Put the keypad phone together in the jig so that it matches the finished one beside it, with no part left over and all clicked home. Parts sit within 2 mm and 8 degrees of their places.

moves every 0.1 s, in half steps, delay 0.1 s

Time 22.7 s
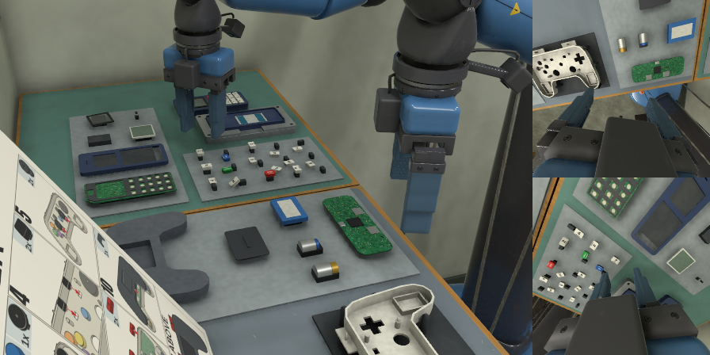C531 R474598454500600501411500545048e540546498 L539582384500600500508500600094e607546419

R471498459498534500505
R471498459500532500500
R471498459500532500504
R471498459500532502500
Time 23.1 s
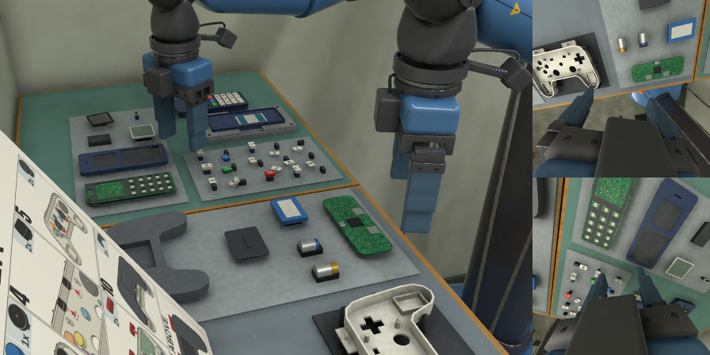C531 R467598445501600500425500567057e532542491 L539582384500600500508500600094e607546419

R469498460500532502500
R469498460498534500500
R469498460498534500500
R471498459500532500500
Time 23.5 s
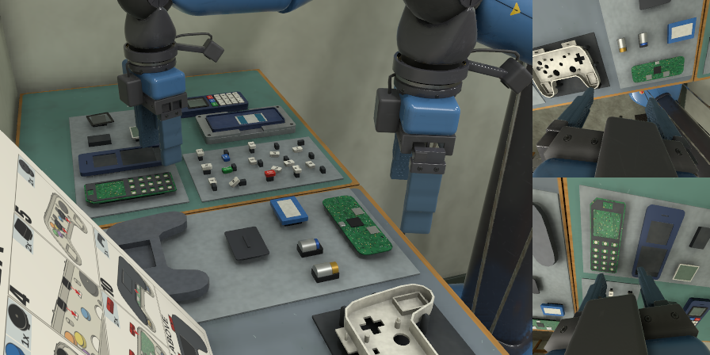C531 R460598436500600500445500584057e524536484 L539582384500600500508500600094e607546419

R471500459500532500500
R469504460500532500500
R471510463498528500500
R483522477498516502500
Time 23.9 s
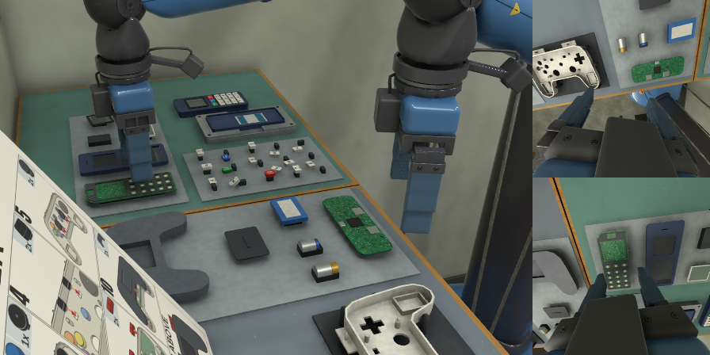C531 R454599427501600500467500594057e515526476 L539582384500600500508500600094e607546419

R496528491
R500518498
R500504500
hold
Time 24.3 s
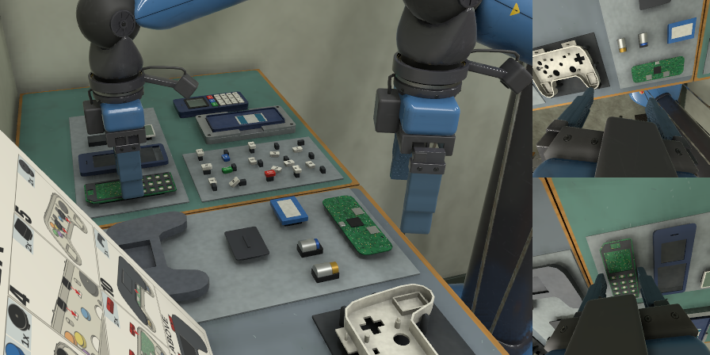C531 R453603426500600500469500595057e514524474 L539582384500600500508500600094e608546418

hold
R500504500
R500506500 L500500500
R500506500
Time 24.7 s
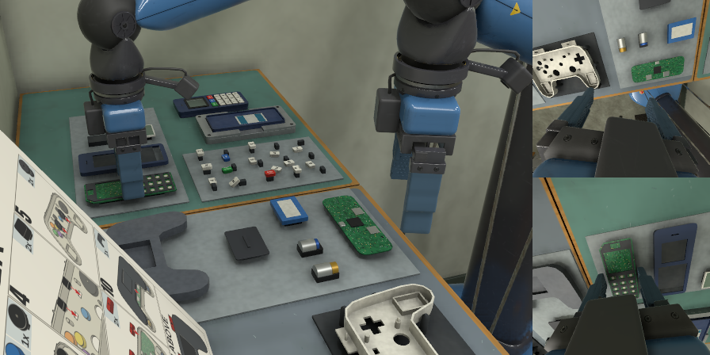C531 R453604426500600500468500595057e514524474 L539582384500600500508500600094e608546418

R498504500500502500500
hold
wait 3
R502500500500500500496
hold
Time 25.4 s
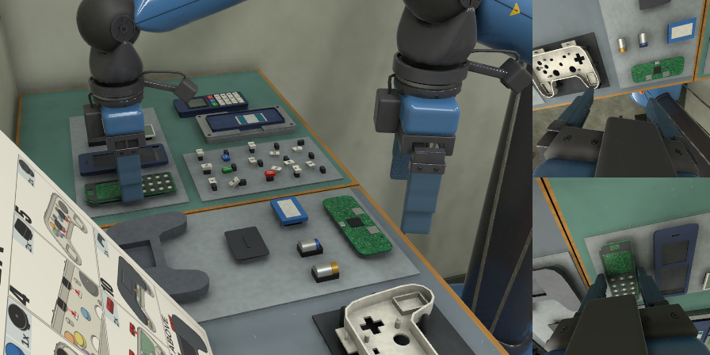C531 R453604426500600500469500595057e513523474 L539582384500600500508500600094e608546418

hold
R500500500500500500496
hold
R500498500500500500496
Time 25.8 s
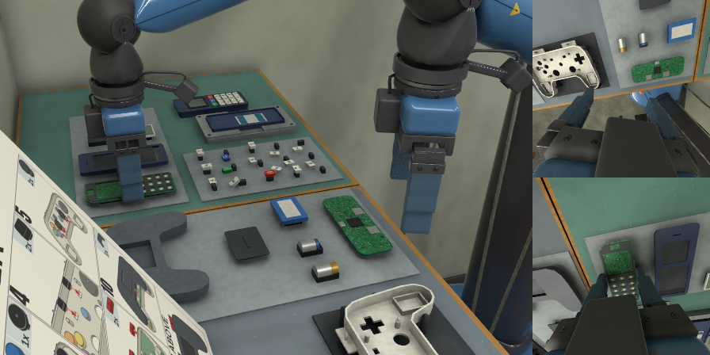C531 R453604426500600500469500595052e513523473 L539582384500600500508500600094e607546419

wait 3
R500500502500500500514
R500500500500500500504
R500498500
R500494500
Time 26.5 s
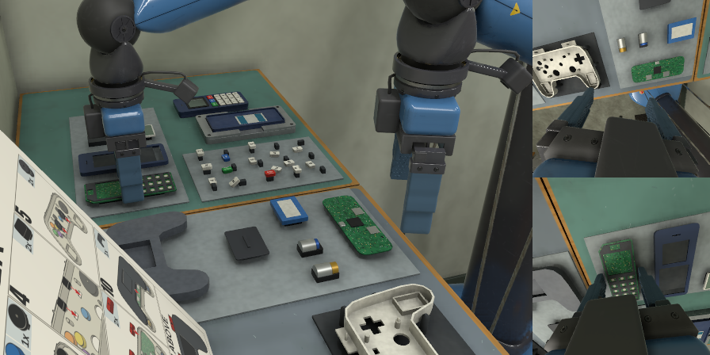C531 R453604426500600500469500595059e513523473 L539582384500600500508500600094e607546419

hold
hold
R500500502500500500496
hold
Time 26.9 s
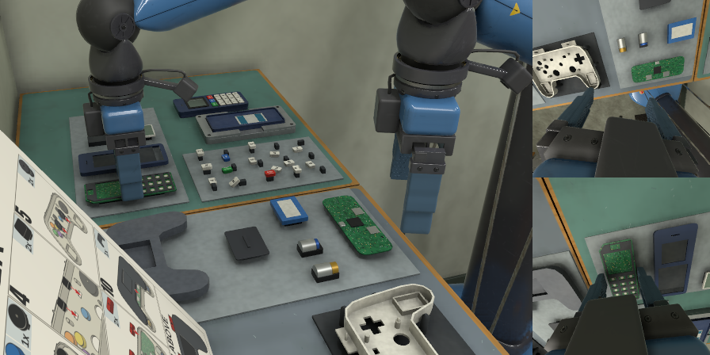C531 R453604426500600500469500595052e513524474 L539582384500600500508500600094e608546418

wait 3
R502500500
R502502500500500500503
R500502500
hold
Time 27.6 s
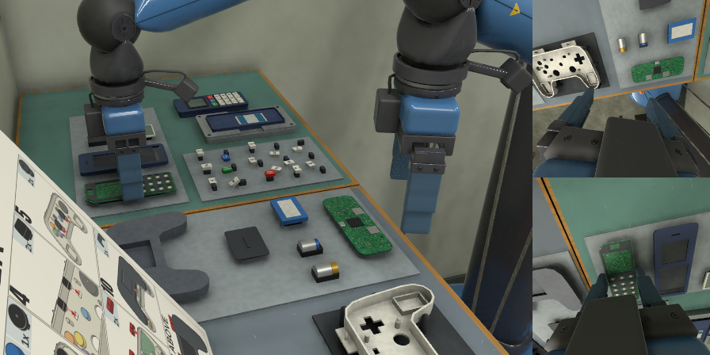C531 R453604426500600500469500595055e513523474 L539582384500600500508500600094e607546419

R500500500500500500496
hold
R500502500
hold
R500500500
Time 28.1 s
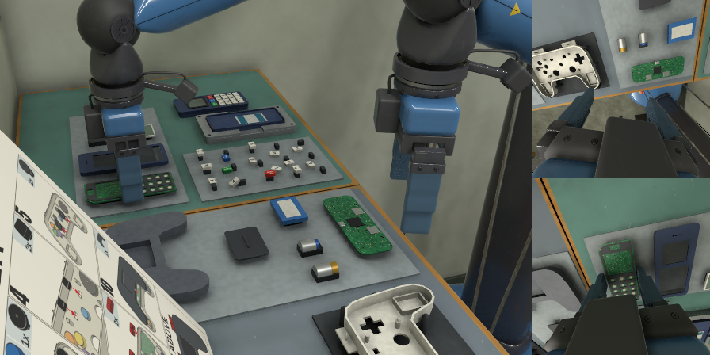C531 R453605426500600500469500595053e513523473 L539582384500600500508500600094e607546419

R500500500500500500497
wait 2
R500502500
hold
R500500500
hold
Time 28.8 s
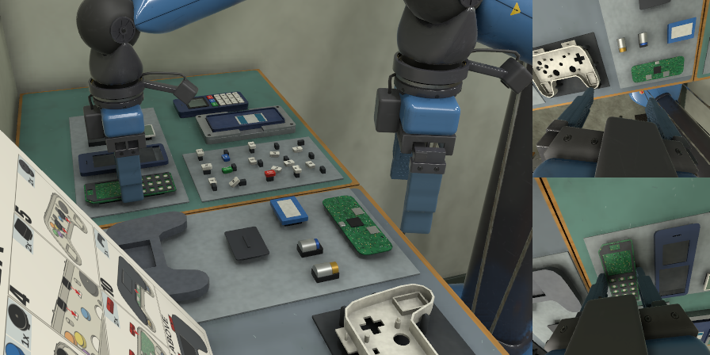C531 R453605426500600500469500595052e513523473 L539582384500600500508500600094e607546419

hold
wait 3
R500500502500500500496
hold
R500494500
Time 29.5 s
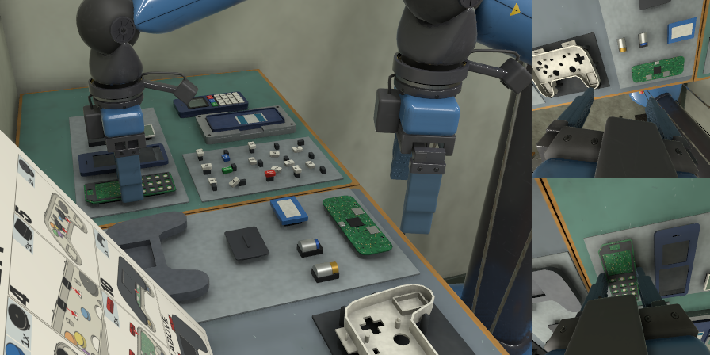C531 R453605426500600500469500595052e513523473 L539582384500600500508500600094e608546418

R500480500
R506470507
R521474530
R536482552
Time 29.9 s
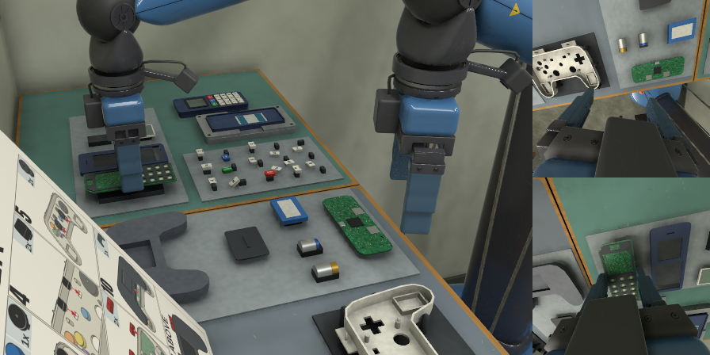C531 R455600429500600500469500595052e517529477 L539582384500600500508500600094e607546418

R544492560
R544498562
R544500562
R544500560
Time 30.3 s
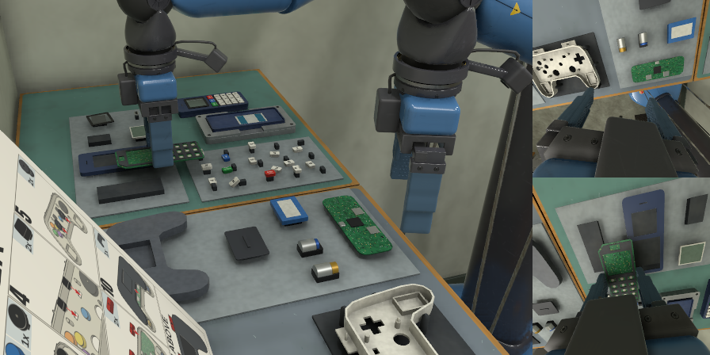C531 R464599442500600500469500595052e529540489 L539582384500600500508500600094e607546418

R544502560
R544500562
R544498562
R544498560
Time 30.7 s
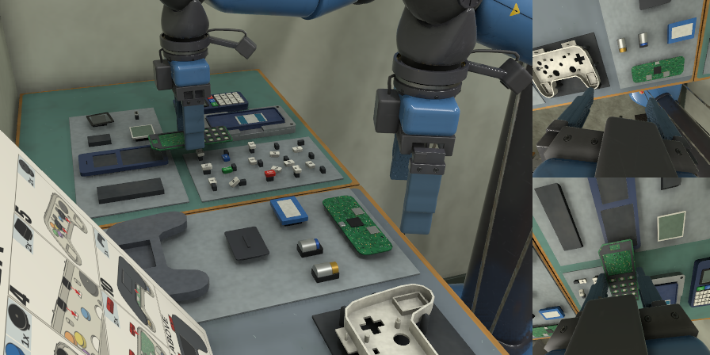C531 R474598456500600500469500595052e541547499 L539582384500600500508500600094e607546418

R544500560
R541500558
R541500557
R543500558
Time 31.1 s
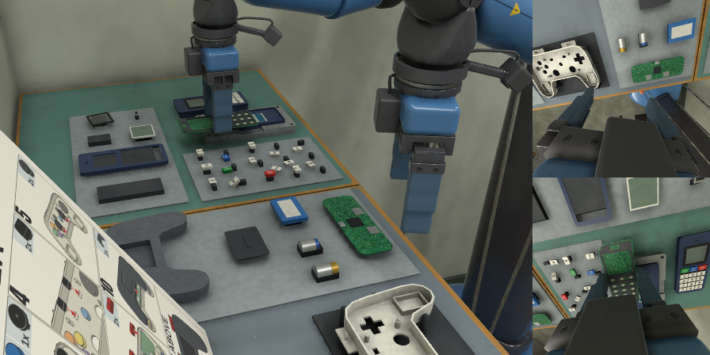C531 R483598469500600500469500595052e553550508 L539582384500600500508500600094e607546418

R544500560
R538504553
R526516533
R512524516
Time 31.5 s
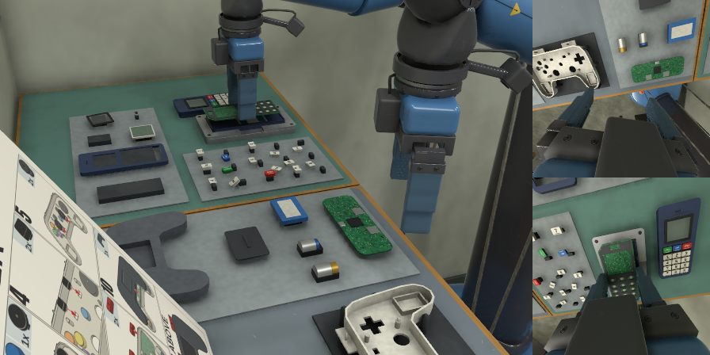C531 R491600480500600500469500595052e563551514 L540582384500600500508500600094e607546418

hold
R500504500
hold
hold
